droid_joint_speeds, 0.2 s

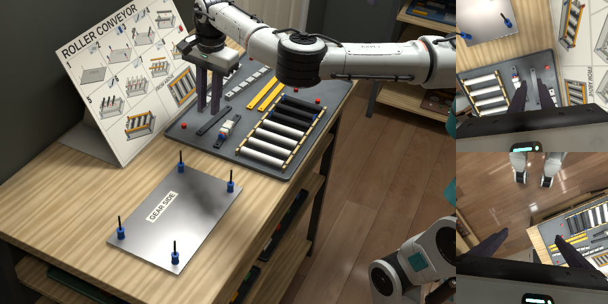R joints 116 4 -91 74 115 -97 72, 439 33 1103, 0 0 -100, 0 100 0, 128. L joints 94 69 -100 70 93 -85 -63, 478 540 897, -1 1 -100, 90 44 0, 28. Torso joints 354. Base. Camera -530 1118 1732, 65 -41 -64, -51 -86 4

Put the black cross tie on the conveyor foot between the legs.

[-0.02, 0.01, -0.01, 0.04, -0.01, 0.03, 0.02, 0.00, -0.17, -0.30, -0.01, -0.08, 0.05, 0.19, 0.25, 0.78, 0.014, 0.000, 0.000, 0.00]
